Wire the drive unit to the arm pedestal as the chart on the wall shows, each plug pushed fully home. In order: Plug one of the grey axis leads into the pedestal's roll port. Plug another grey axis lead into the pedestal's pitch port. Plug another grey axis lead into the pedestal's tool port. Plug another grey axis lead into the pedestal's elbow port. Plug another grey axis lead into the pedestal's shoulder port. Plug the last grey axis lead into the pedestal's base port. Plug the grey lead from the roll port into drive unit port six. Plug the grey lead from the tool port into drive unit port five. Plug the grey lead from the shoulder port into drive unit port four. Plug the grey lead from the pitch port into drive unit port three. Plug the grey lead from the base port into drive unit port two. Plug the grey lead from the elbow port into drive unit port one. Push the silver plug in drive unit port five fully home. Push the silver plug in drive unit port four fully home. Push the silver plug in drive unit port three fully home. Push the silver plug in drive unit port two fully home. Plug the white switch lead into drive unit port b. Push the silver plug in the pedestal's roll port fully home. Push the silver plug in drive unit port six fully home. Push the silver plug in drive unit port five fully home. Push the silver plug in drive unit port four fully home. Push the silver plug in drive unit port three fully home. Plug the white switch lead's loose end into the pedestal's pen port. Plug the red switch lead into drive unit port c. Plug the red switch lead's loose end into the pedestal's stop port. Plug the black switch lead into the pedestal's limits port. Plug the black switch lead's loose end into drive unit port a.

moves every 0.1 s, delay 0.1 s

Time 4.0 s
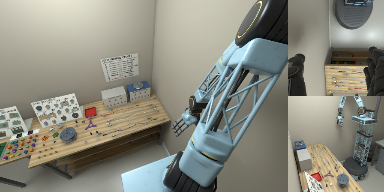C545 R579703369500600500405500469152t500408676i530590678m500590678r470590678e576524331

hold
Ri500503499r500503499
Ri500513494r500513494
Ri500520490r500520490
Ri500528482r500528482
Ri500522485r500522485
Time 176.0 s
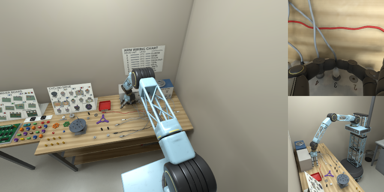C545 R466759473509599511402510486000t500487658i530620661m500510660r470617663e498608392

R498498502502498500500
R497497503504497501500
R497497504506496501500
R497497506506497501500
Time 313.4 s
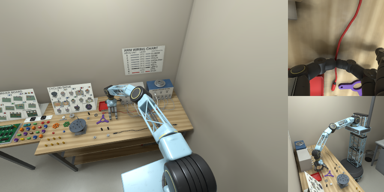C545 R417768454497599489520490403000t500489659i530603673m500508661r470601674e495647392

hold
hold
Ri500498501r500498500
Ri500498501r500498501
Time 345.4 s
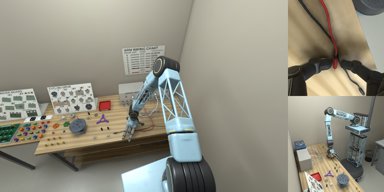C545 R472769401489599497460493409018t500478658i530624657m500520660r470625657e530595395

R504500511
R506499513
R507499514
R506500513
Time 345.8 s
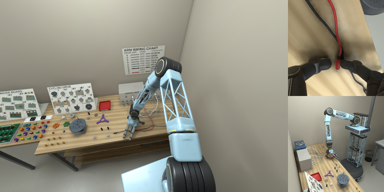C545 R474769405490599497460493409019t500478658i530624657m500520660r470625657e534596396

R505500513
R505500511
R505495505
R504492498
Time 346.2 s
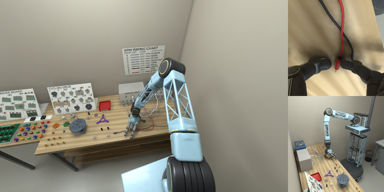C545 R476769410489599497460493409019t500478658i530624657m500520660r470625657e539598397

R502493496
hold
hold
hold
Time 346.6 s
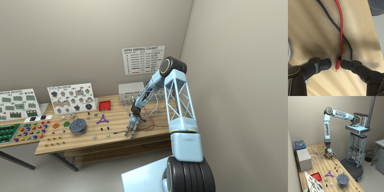C545 R477767409489599497460493409019t500478658i530624657m500520660r470625657e540596396

hold
R500500499500501500500
R502500495499505501500
R503501490498510501500e503499500
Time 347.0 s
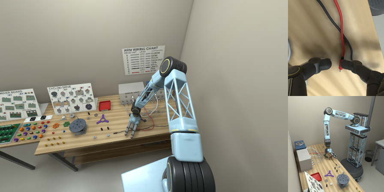C545 R477767409489599497459493409019t500478658i530624657m500520660r470625657e539596396

R504503488498510501500e500499500
R503506489498507501500e496501500
R500508494e495504501
R497507499
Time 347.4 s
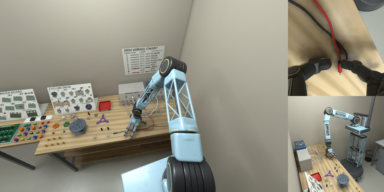C545 R478768405487599496449490415019t500478658i530624657m500520660r470625657e539596396

R497504502
hold
hold
hold
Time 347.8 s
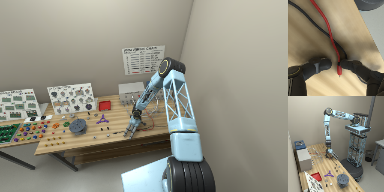C545 R478770405487599495448489415019t500478658i530624657m500520660r470625657e538597396

R500495499500495500500
R499491497500491500500
R498496496500491500500
R497506495500495500500
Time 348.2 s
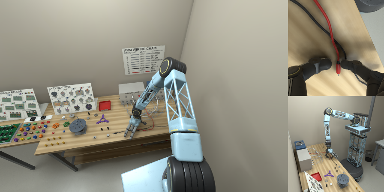C545 R477768404488599495455490411019t500478658i530624657m500520660r470625657e540597396

R495511497
R495508500
R497504501
R498504501
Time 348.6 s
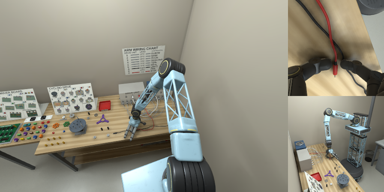C545 R476770403488599494458490410018t500479657i530624657m500520659r470625657e538599397

hold
Rt500498502
Rm500501502
Rt500502501m500498501
Rt500504501m500496501
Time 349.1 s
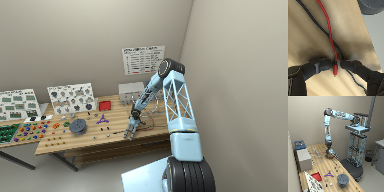C545 R476770404488599494458490410017t500479657i530624657m500520659r470625657e538599397

hold
Rt500503501m500501501
Rt500503501
hold
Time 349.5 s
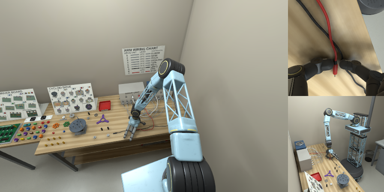C545 R475770404488599494458490410012t500483657i530624657m500518659r470625657e538599397

Rt500503501
Rt500503501
Rm500501501
Rt500503501
hold
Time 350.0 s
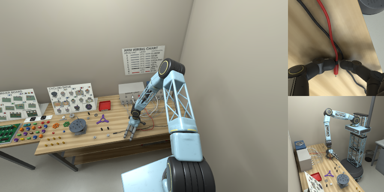C545 R475771404488599494458490410009t500487657i530624657m500519659r470625657e538599397

Rt500502501
Rt500502501
Rt500502501
Rt500502501
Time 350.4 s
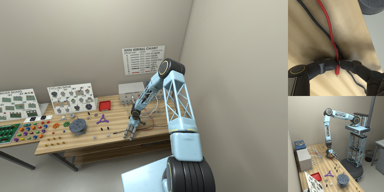C545 R475771404488599494458490410006t500490657i530624657m500519659r470625657e538599397

Rt500503501
hold
Rt500503501
Rt500500499i500500501m500497500r500499501
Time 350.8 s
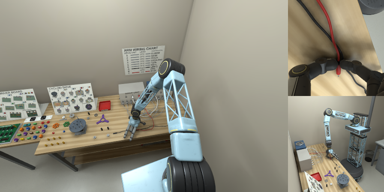C545 R475771404488599494458490410003t500492657i530624657m500519658r470625657e538599397

Rt500507495i500497503m500486494r500494505
Rt500512490i500493506m500477487r500493506
R500503500500500500500t500515489i500493506m500474485r500492506
Rt500513491i500492506m500477487r500492506
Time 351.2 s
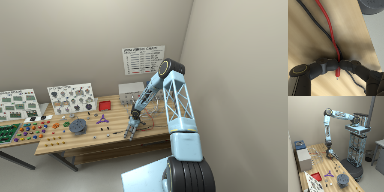C545 R475771403488599494458489410000t500494656i530620660m500516657r470619661e538599397

Rt500511493i500492506m500481490r500492506
Rt500509495i500492506m500484493r500492505
Rt500507496i500492505m500487495r500492505
Rt500505497i500493504m500491497
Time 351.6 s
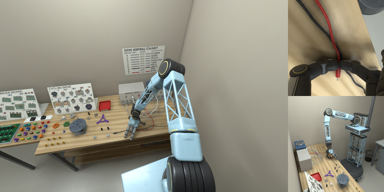C545 R475771403488599494458489410000t500494656i530613666m500516657r470611667e538600397

Rt500503499i500497502m500494499r500499501
R501500501t500501500i500502499m500498500r500503498
R501496501i500506496r500506496
R500493501i500507495r500507495
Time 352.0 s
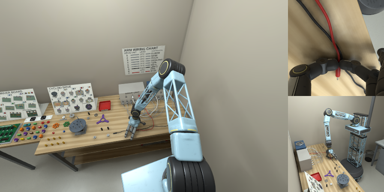C545 R475771403488599494458489410000t500493657i530608670m500516658r470607670e539599397

R500489501i500506496m500497499r500506496
R500486500
R501484500i500501500r500501499
R500487500i500499501m500497499r500499501
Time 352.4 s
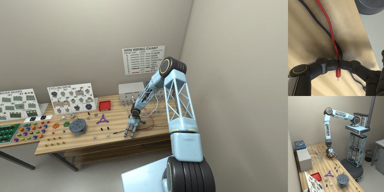C545 R475767404488599494458489410000t500493657i530615665m500516658r470614665e540596396

R500493500t500502499i500497502m500496499r500497502
Rt500503498i500498501r500496503
Ri500497502m500495498r500495503
Rt500504497i500495503m500494497r500495504
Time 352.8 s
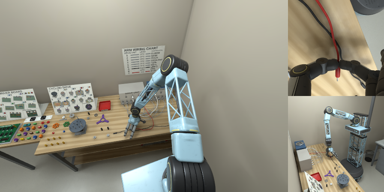C545 R476763403488599494458490410000t500493657i530613666m500516659r470612666e541593395

Ri500507494r500508494
Ri500515488r500515489
Ri500514489r500515488
Ri500509493r500510492
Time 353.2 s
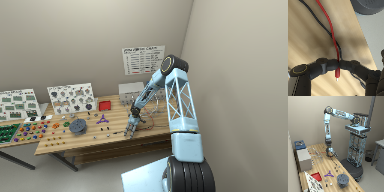C545 R475763404488599494458489410000t500493657i530617663m500516659r470616664e541593395

hold
Rr500503497
hold
hold
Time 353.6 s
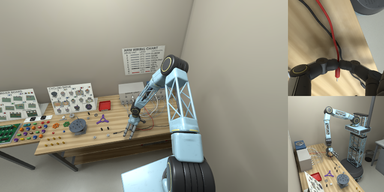C545 R475763404488599494458489410000t500493657i530626656m500516659r470626656e541593395

hold
hold
R504486499
R509471499e519478492
R514456499500501500500e528468487
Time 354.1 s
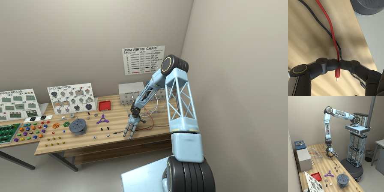C546 R476762403488599494458489410000t500493657i530626656m500516659r470627655e542592394

R517450498499503500500
R518447499499507500500
R522447499499512499500
R527449500498515499500
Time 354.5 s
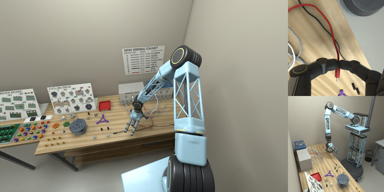C546 R483740403487599495452490413000t500493657i530626656m500516658r470627655e555571385

R532452502498516500500
R539459504498516500500e543471471
R544464505498516500500e544476470
R548470507497516500500e543480471
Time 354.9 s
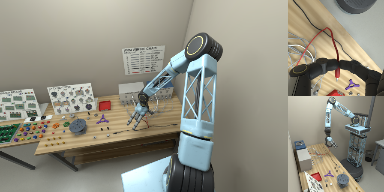C545 R494723404487599497436489424000t500493657i530626656m500515658r470627655e565560376

R551474509497516500500e539483471
R553480513498516500500e537488474
R553485517498515499500e535494478
R552491523498515499500
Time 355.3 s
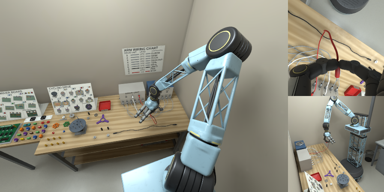C545 R515711408486599497421487441000t500493657i530626656m500515658r470627655e581552364

R550498528498516500500
R547505533499516500500
R544510536499516499500
R538515539499515499500
